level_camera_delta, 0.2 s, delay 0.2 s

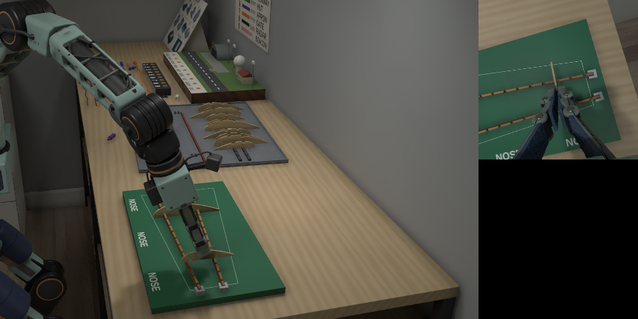R -51 616 948, 32 94 10, 28 0 -96, 2. Base. Camera 1537, 1 42 91, 100 -3 0

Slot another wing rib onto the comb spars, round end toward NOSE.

R500507499500500500498 B500500500
